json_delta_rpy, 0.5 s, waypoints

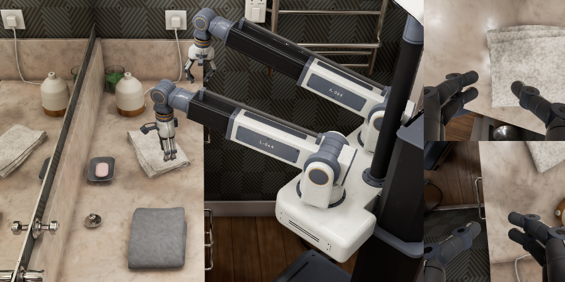R 692 55 193, 8 3 -100, 70 71 8, 34, tips 0 -26 146, 12 25 147, -12 25 147. L 556 346 91, 0 0 -100, 91 -42 0, 40, tips 0 29 146, 12 -28 146, -12 -28 147. Camera -540 1280 1308, 53 -56 -63, -72 -70 1

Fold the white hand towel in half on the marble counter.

{"right": {"position": {"x": 0.4, "y": -0.1, "z": -0.2}, "thumb": {"thumb_x": 0.0, "thumb_y": -0.4, "thumb_z": 0.3}, "index": {"index_x": 0.0, "index_y": 0.3, "index_z": 0.1}, "middle": {"middle_x": 0.0, "middle_y": -0.3, "middle_z": 0.1}}, "left": {"position": {"x": -6.5, "y": 2.1, "z": -3.0}, "rotation": {"roll": 0.4, "pitch": 0.3, "yaw": -1.7}, "thumb": {"thumb_x": 0.0, "thumb_y": 0.5, "thumb_z": 0.3}, "index": {"index_x": 0.0, "index_y": -0.3, "index_z": 0.4}, "middle": {"middle_x": 0.0, "middle_y": 0.5, "middle_z": -0.2}}}
